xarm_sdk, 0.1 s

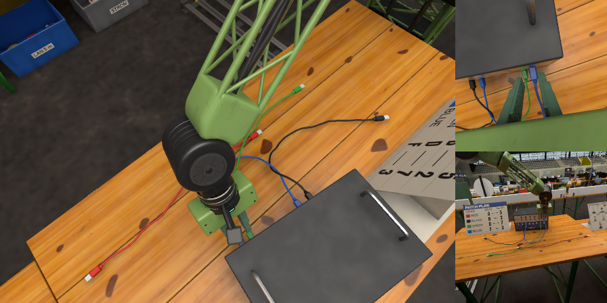R 1091 250 137, 5 42 -91, 99 -11 0, 27. Base. Camera 1148 318 726, -25 -34 -91, -75 66 -4
arm.set_servo_cartesian([1090.9, 250.4, 137.0, 180.0, -25.0, 83.9])
arm.set_gripper_position(221)
base.move(0.0, 0.0, 0.0)

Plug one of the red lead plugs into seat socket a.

arm.set_servo_cartesian([1061.1, 221.4, 149.9, 180.0, -25.0, 94.9])
